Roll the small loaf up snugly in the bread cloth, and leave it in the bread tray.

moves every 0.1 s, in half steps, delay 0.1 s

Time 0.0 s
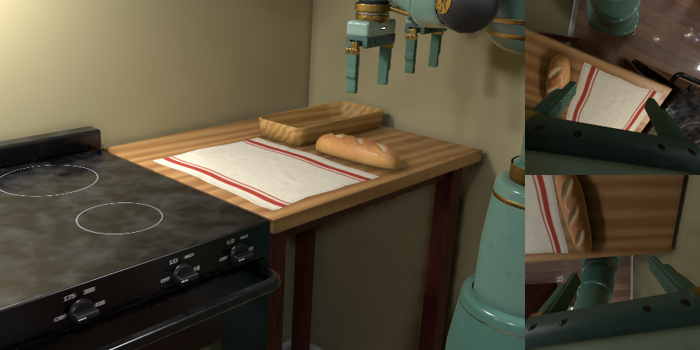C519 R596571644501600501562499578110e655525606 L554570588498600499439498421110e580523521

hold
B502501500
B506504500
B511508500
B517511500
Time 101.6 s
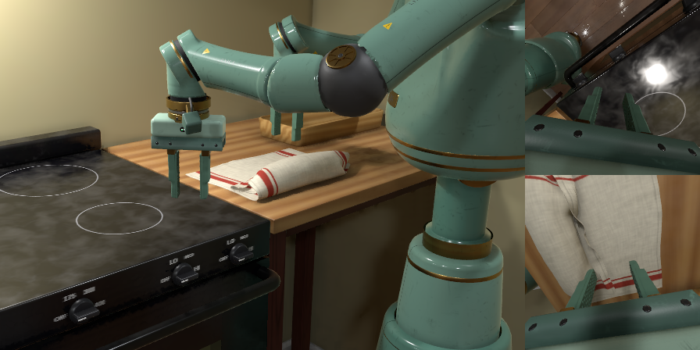C519 R517607626500600500434500575054e580560659 L473602517499600501400499507035e530545471

R486510551500500500495 L478504516500502500500
R486510549e507496507 L482504513500502500500
R487510545500500500495 L486506511
R492510536 L487504508500502502500
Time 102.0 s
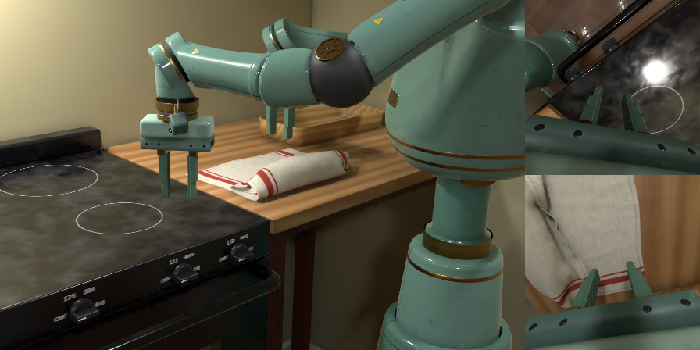C519 R514610637500600501434499575044e582558662 L469604520499600501400499508032e528543478

R493508530500500502494 L489504506
R496506521 L493502505500502500504
R498504513 L496502503
R499502506 L498500500500500500497
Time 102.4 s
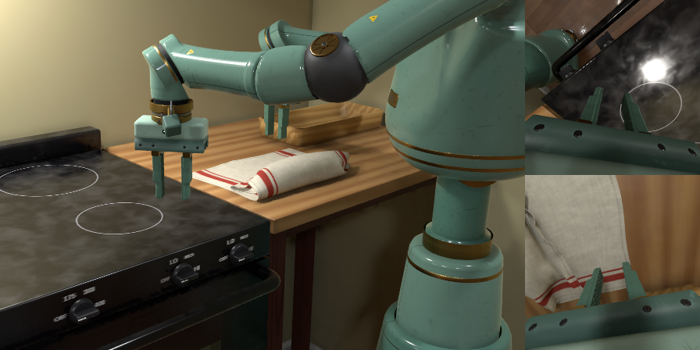C519 R512612643499600500434499575033e582557663 L466605522499600501400499510036e527543481

hold
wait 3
L502500500
hold
hold
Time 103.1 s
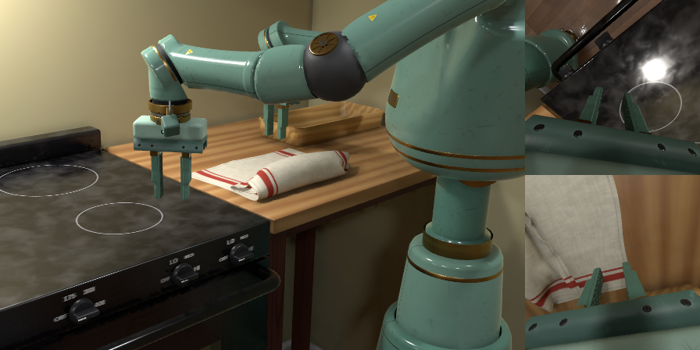C519 R512612644499600501434499575033e582557663 L466605522499600501400499510033e526542481

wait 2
R500500498 B500500499
R497498496 B500500497
R495498495500498500500 B500500496
R493500493 B500500495
R492500491500496500500 B500500494
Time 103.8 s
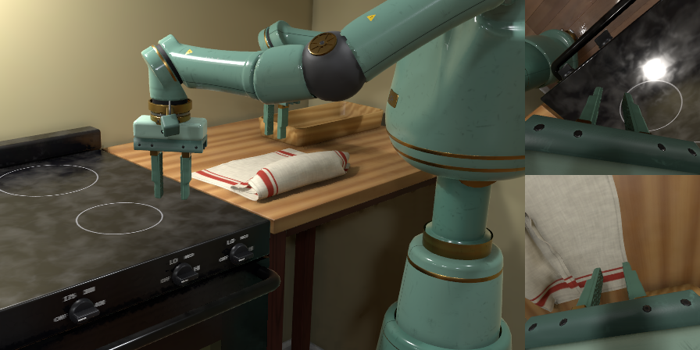C519 R512612644499600501434499575033e582557663 L466605523499600501401499510033e526542482

R490498492 B500500492
R488498490500496500500 B500500491
R488500488500496500500 B500500490
R487500486500496500500 B500500489
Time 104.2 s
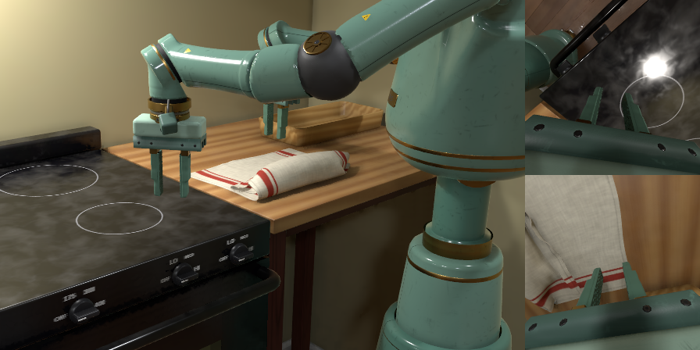C519 R512612644499600501434499575033e582558662 L465605526499600501401499512033e525542483

R485500484500496500500 B500500487
R483500483500494500500 B500500486
R480498481500494500500 B500500485
R480498479500494500500 B500500484
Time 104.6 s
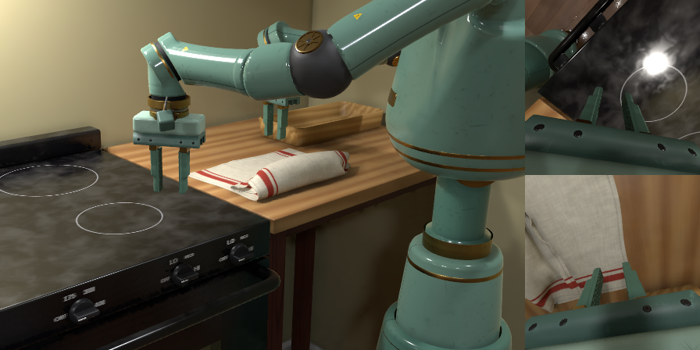C519 R512612644500600501434499575033e582559660 L465605531499600501401499516033e522542486

R478498479500492500500 B500500483
R478498477500492500500e476510480 B500500482
R476500478500492500500 B500500481
R475500474500492502500 B500500480
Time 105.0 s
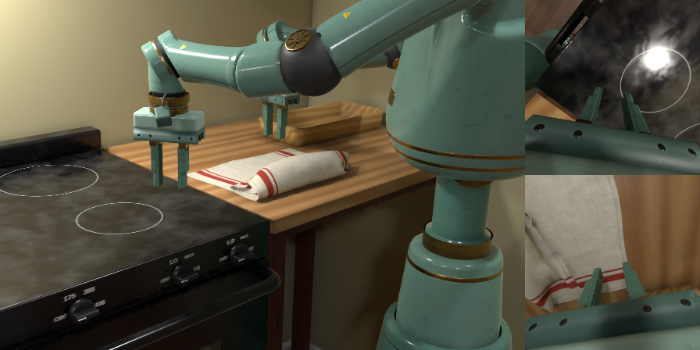C519 R512612644500600501433499575033e583561658 L464605537499600501402499521033e519542490

R475498474500492502500 B500500479
R473498474500492500500 B500500478
R471500475500490500500 B500500478
R471500473500490500500 B500500478
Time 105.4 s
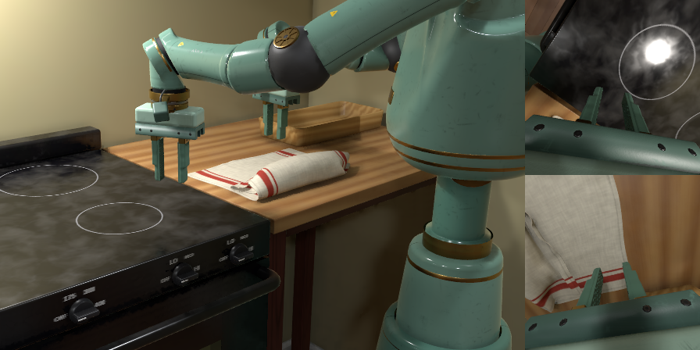C519 R512612644500600501434499575033e583562655 L463605545499600501404499527033e515542495

R473498470500490500500 B500500477
R471498471500492500500 B500500476
R471498471500490502500 B500500476
R468500469500490502500 B500500475
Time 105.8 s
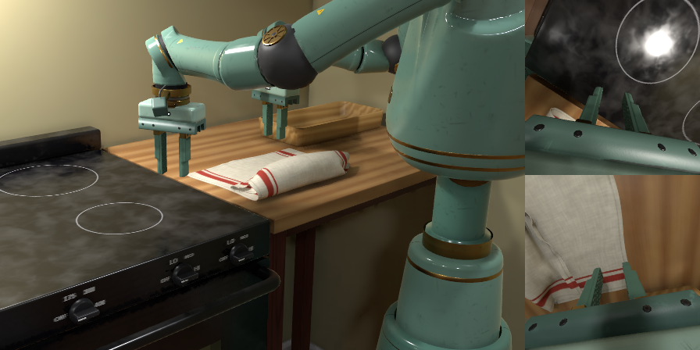C519 R512612644500600501433499575033e583563652 L463605554499600501406499533033e512542500

R468500469500490500500 B500500475
R468498469500490500500 B500500475
R470498469500490500500 B500500475
R470498469500490500500 B500500474
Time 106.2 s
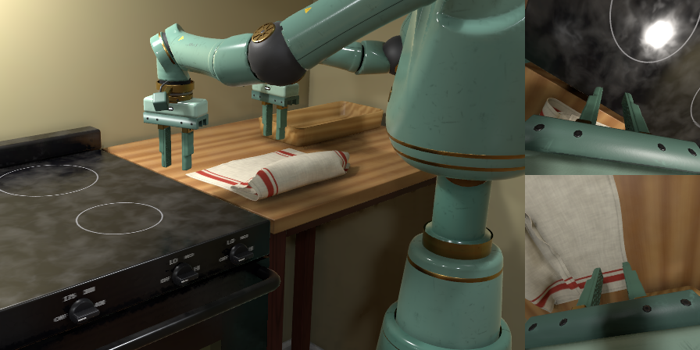C519 R511612644500600501433499574033e583563649 L464605564499600501408499540033e508542507

R468498469500490502500 B500500474
R468500469500490502500 B500500474
R468500467500490500500 B500500475
R468498469500490500500 B500500475
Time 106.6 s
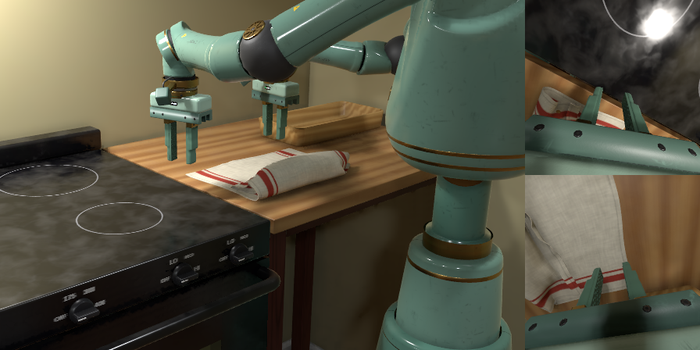C519 R512612644500600501433499575033e584562646 L465605574499600501412499547033e505542514

R470498469500490500500 B500500475
R468498469500490502500 B500500475
R470500469500490502500 B500500476
R471498473500490500500 B500500476
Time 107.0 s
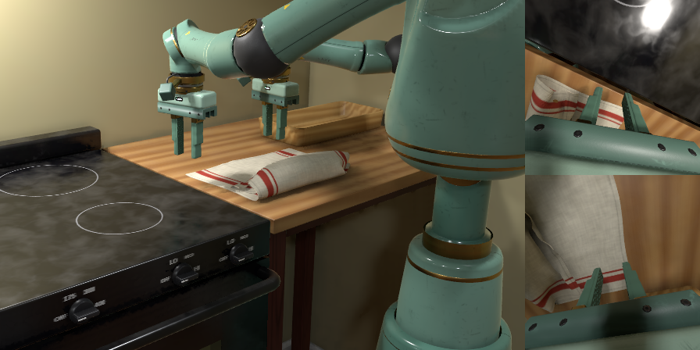C519 R511612643500600501433499574033e584561643 L467605584499600501416499554033e503542520

R473498472500490500500 B500500477
R471498473500490500500 B500500477
R473500472500492500500 B500500478
R473498472500492502500 B500500478
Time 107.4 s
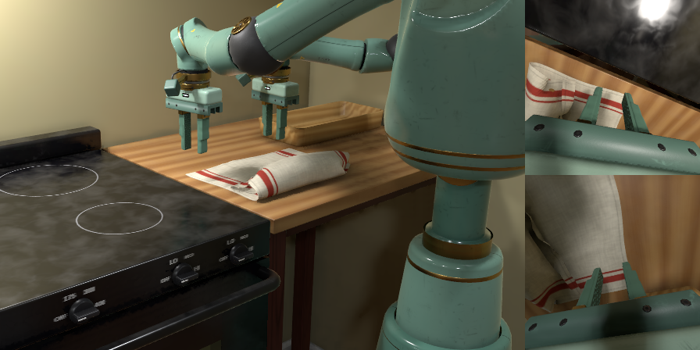C519 R511612644500600501433499574033e584560641 L470605593499600501419499559033e501542527

R475498474500492502500 B500500479
R476498476500492500500 B500500480
R476500478500492500500 B500500481
R478500477500492500500 B500500482
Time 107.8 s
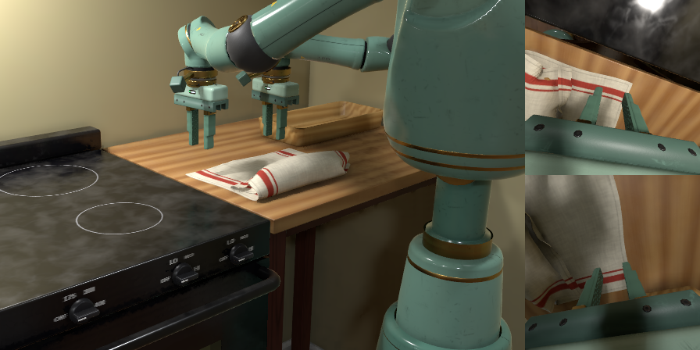C519 R511612644500600501433499574033e584558638 L473605601499600501423499564033e500542533

R480498479500494500500 B500500483
R480498479500494502500 B500500484
R482498481500494502500 B500500485
R483498483500494500500 B500500486
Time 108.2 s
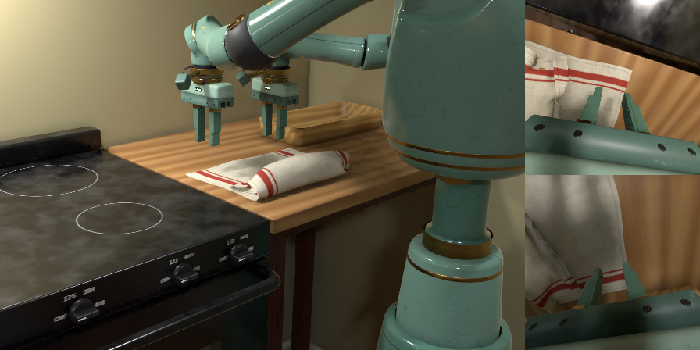C519 R511612644500600501433499574033e584556637 L476605607499600501427499568033e499542538

R483498485500494500500 B500500487
R485500486 B500500489
R488500488500496500500 B500500490
R490498490500496500500 B500500491
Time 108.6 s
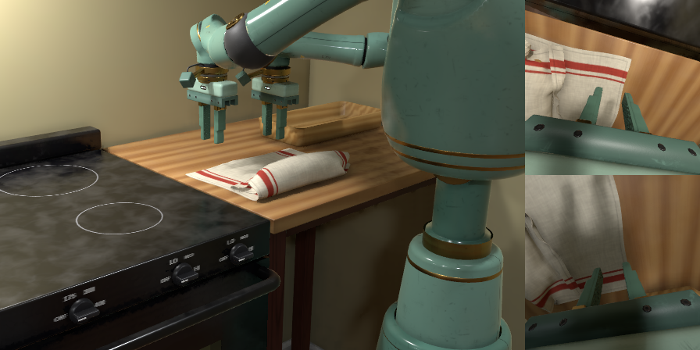C519 R511612643500600501433499574033e584555635 L478605612499600501429499571033e499542542

R490498490 B500500492
R492500491500498500500 B500500494
R495498493 B500500495
R497498494500498500500 B500500496
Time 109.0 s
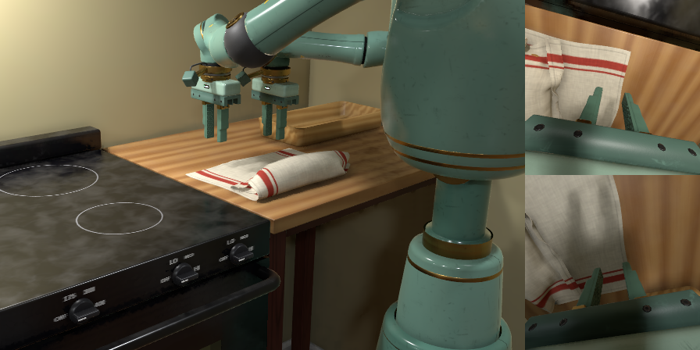C519 R511612643500600501433499574033e583554634 L480605614499600501431499572033e498542544

R497500496 B500500497
hold
hold
R500502500 L502504498
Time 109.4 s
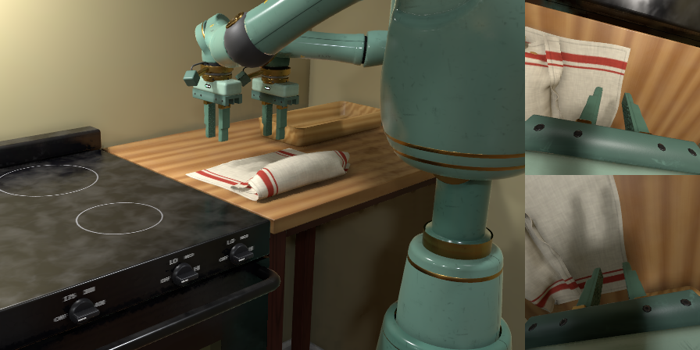C519 R511612644500600501433499574033e583553634 L480605615499600501432499573033e498542545

R502504502 L502508498
R502508502 L502514500
R500512500 L502518502
R500516500 L502524502
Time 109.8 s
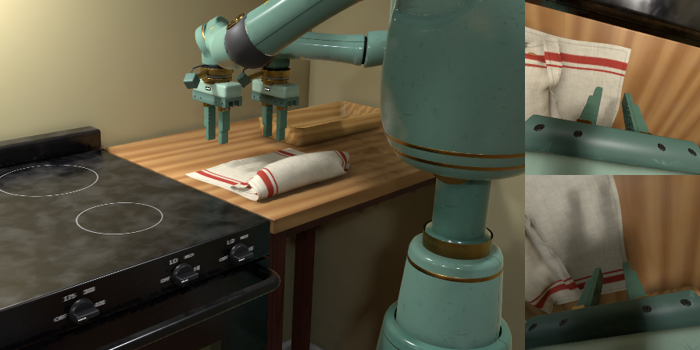C519 R511613644500600501433499574033e583553634 L480607615499600501432499573033e499543545

R502518502 L502528500
R502522502 L502534500
R502524500 L502536502
R500522500 L500534502
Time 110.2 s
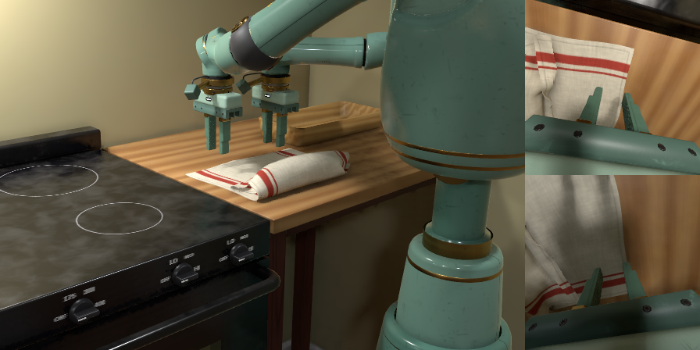C519 R512617644500600501433499574033e583553633 L481613615500600501432499573033e501544547

R500518502 L498530500500502502500
R500514502 L500524500
R500512502 L504520499
R500510502 L504516499
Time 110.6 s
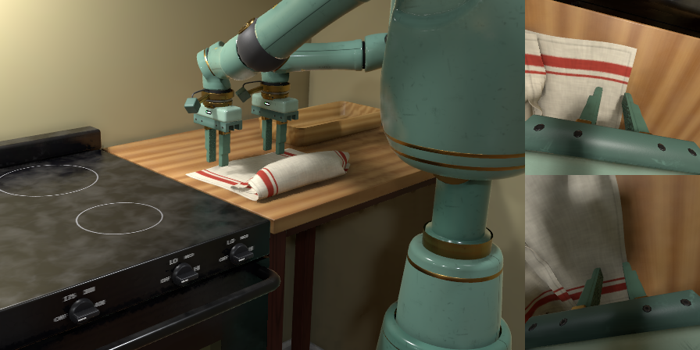C519 R511621644500600501433499574033e582553633 L480620616499600501432499574033e504545549

R500506500 L502512500
hold
L502500500
hold
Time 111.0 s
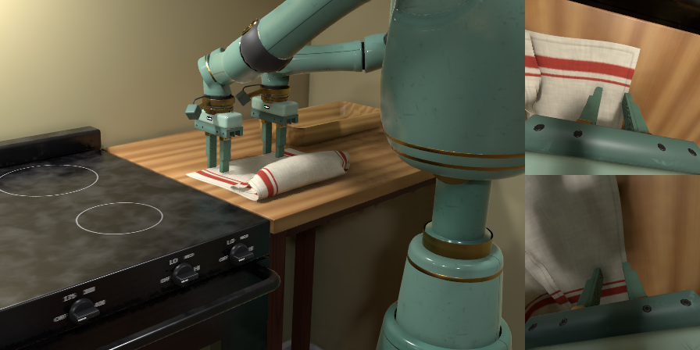C519 R511623645500600501433499574033e582553632 L481622616499600501432498574033e505545550

hold
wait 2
R500502500 L500500500
R500504500 L500502500
R500504500 L500504500
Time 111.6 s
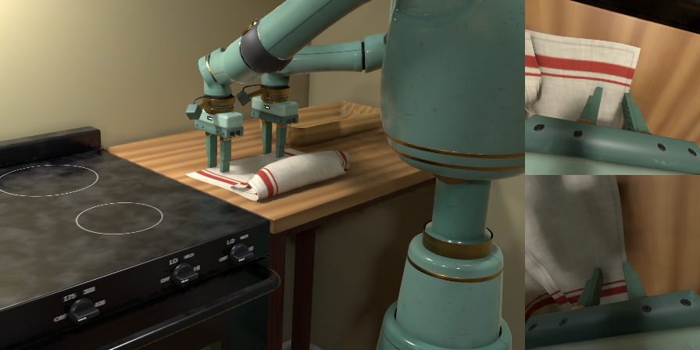C519 R511623645500600501433499574033e582553632 L481622616499600501432498574033e505545550

R500504500 L500506500
R502506498 L500506500
hold
R500506500
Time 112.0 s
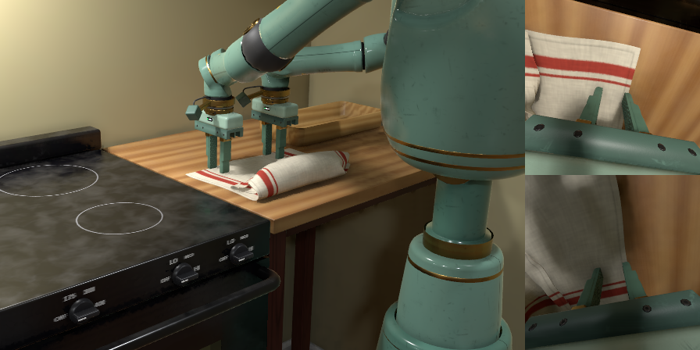C519 R511624645500600501433499574033e581553632 L481623616499600502433498574033e506545551

hold
hold
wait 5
R502506500500500500495 L502506498500500498495
R504504497 L503504495
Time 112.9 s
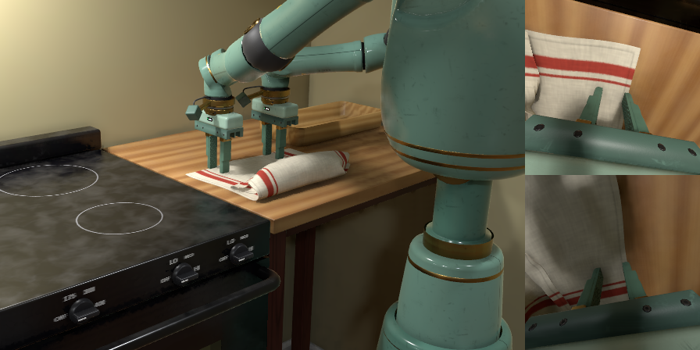C519 R511624645499600501433499574031e581553632 L481623616499600502433498574032e506545551

R506506497500500500496 L503506495500500500496
R505506495 L505506493
R507506495500500498496 L505506493500500500495
L505506493
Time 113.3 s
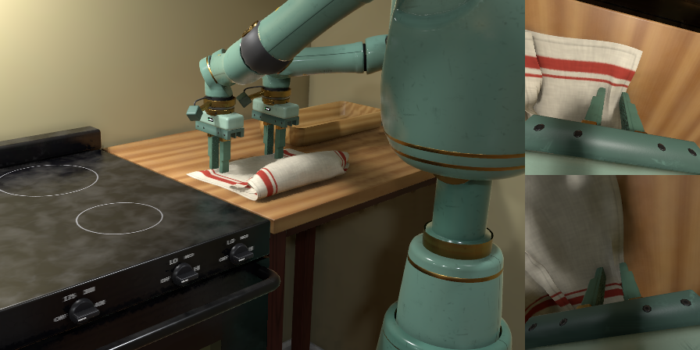C519 R512624644499600502433498574021e582554632 L481623615499600502433497574020e505546549

R505506495498500500495 L503506493498500498497
R507506495 L505506493
R507506495500500498497 L505506493500500500495
R505506495500500498500 L505506493
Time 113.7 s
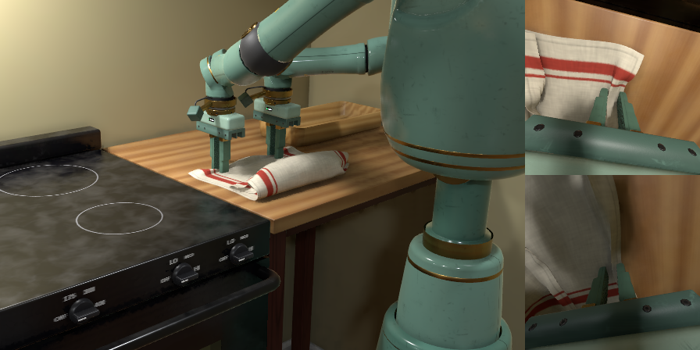C519 R512624643499600501433498574013e584554632 L482623615499600502433498574012e505547548

R505506495500500498496 L503506493500500500497
R507506495 L505506493
R507506495500500500497 L505506493498498498497
R507506495 L505506493
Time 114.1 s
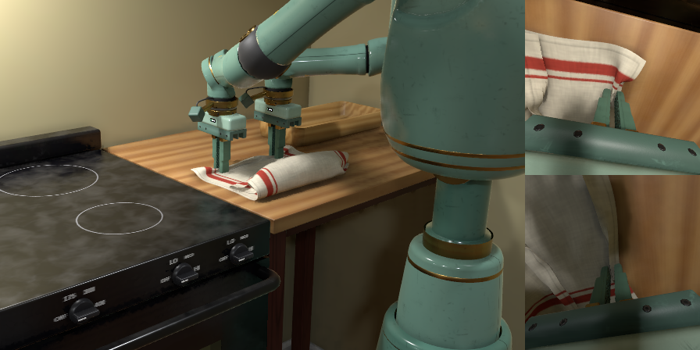C519 R513624643499600501433498574003e584555632 L483623614499600503433497574006e504548546

R505506495
L503506493
R504506497
L501506496498500500490
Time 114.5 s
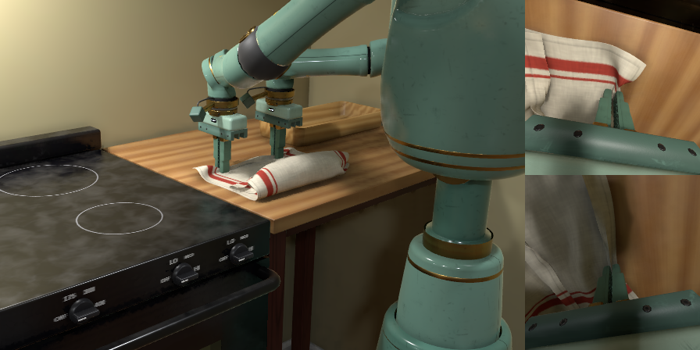C519 R513624642499600502433498574003e585556632 L483623613499600502432498573006e504548546

hold
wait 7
L501504496
hold
hold
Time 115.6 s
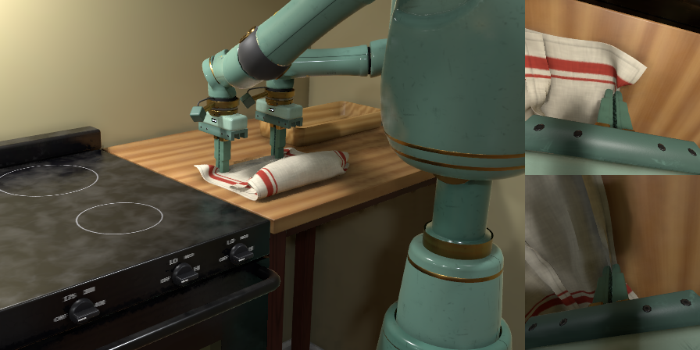C519 R514624642499600502433498574003e585556632 L483623613499600502432498573002e504548546

L500506498
hold
L500506498500500500500
hold
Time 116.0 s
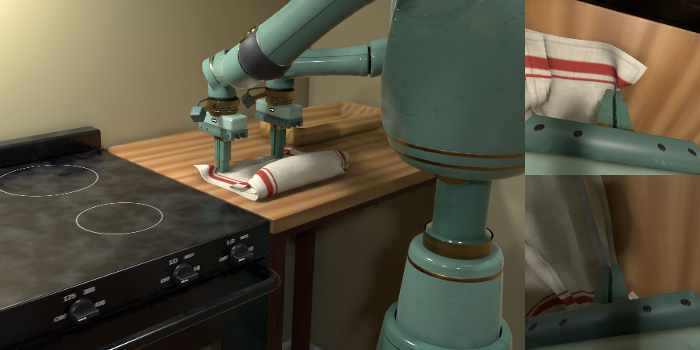C519 R514624642499600502433498574003e585556632 L483623613499600502432498573002e504548546

hold
hold
L500504498
hold
hold
L500506498
hold
hold
hold
L500504498
hold
hold
L500506498
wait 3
L500504498
hold
L500506498
hold
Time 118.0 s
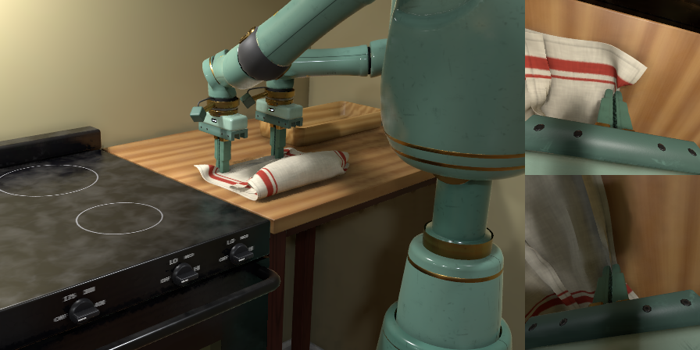C519 R514624642499600502433498574003e585556632 L483623613499600502432498573002e504548546

hold
hold
L500504498
hold
hold
L500506498
hold
hold
hold
hold
L500504498
hold
hold
L500506498
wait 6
L500504498
R504504497498500498500 L499502496
R504498497 L501498496
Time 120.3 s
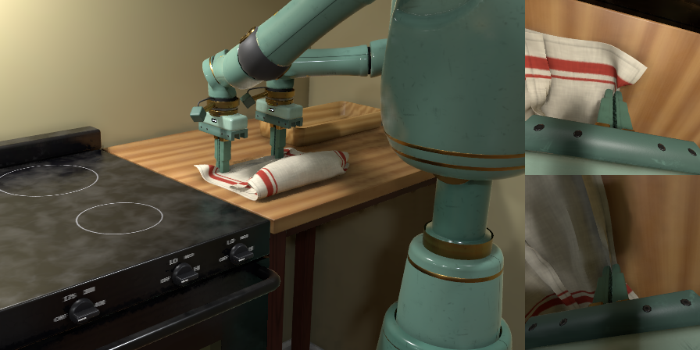C519 R514624642499600501433498574003e585556632 L483623613499600502432498573002e504548546

R505490495 L503490493
R507482495 L505480493
R509476492500502498500 L505474493
R511474492 L507472493
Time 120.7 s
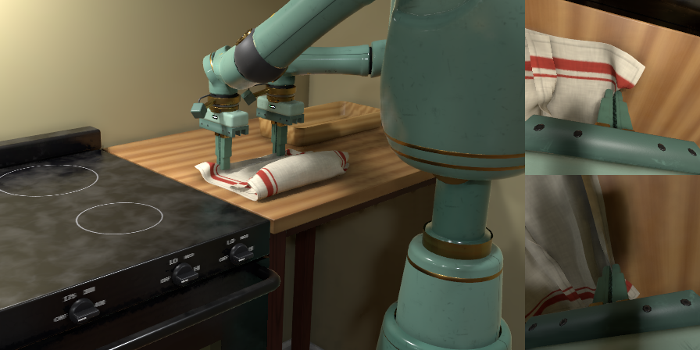C519 R515621641499600501433499574003e586557632 L484620612499600502432498573002e503549543

R512470490 L507468491498500498500
R514464487 L508462488
R514458485 L512456486
R513454483 L515452481
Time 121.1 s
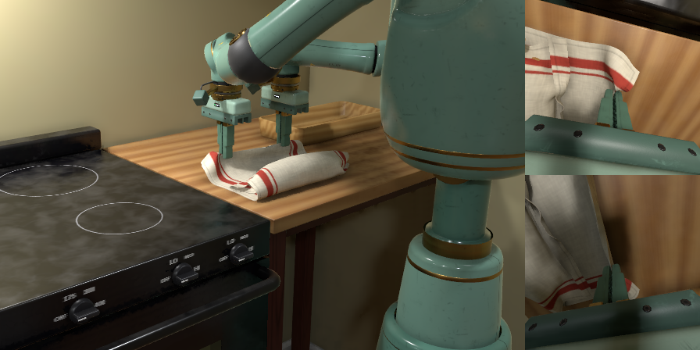C519 R517614639500600500434500575003e589558632 L485613610499600501432499573002e500548540

R513454482 L517456479
R515458481 L517460481
R517464481 L519464480
R519470480 L519468480500500500500
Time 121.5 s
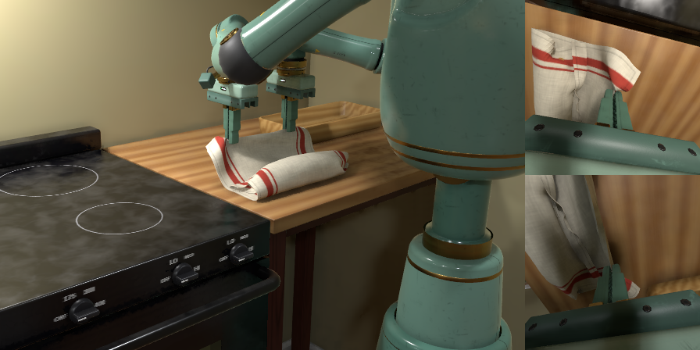C519 R520605635500600501434499575003e591560632 L489603606499600501432498573002e497548534

R519472480500500500500 L521474478
R521476478 L521478478
R520480476502500500500 L523480478500500500500
R522482476502500502500e514504510 L524482476502500502500
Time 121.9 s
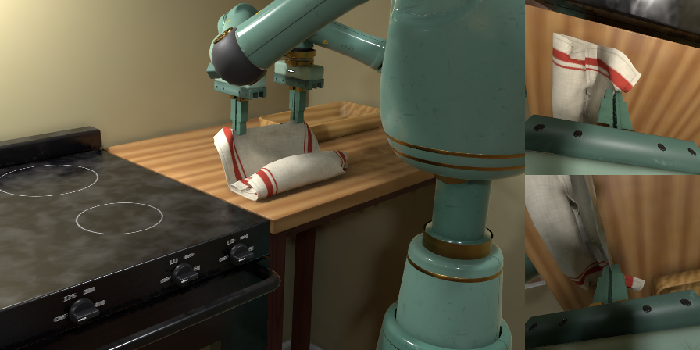C519 R524599631499600501434499575003e594562631 L493598602499600502432498573002e494547529

R527480471e519498527 L527484471
R533480466e521492537 L533484468
R534486464500500500500e519488537 L537486465500500500500
R534492464502500500500e517486538 L536490463
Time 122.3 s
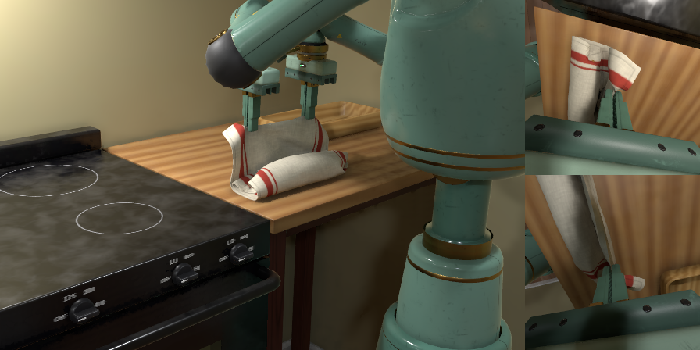C519 R530595624498600502434497575003e598562635 L499594596497600504432496573002e492547523

R531498466e514486534 L531494466502502502500
R527500471500500500500e511486531 L525498471
R526502473500500502500e510488525 L524502474502500502500
R524506474502500502500e511496514 L526504473
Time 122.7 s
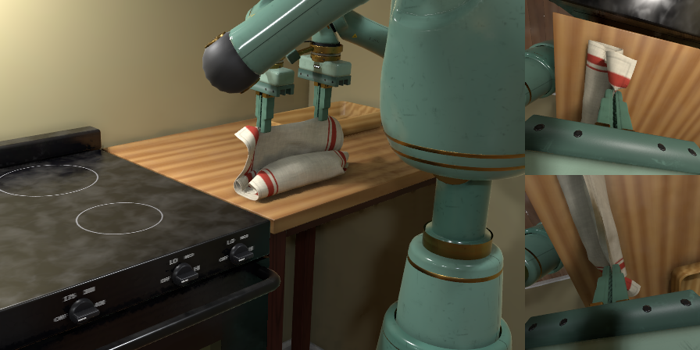C519 R536595618497600504434495575003e601560642 L505593589496600505433494574002e491548517

R522504476502500502500e511502502 L526504473500500502500
R520504476 L522504476502500502500
R520506476500500502500 L520506476502500502500
R520508474502500502500 L520510476502500502500
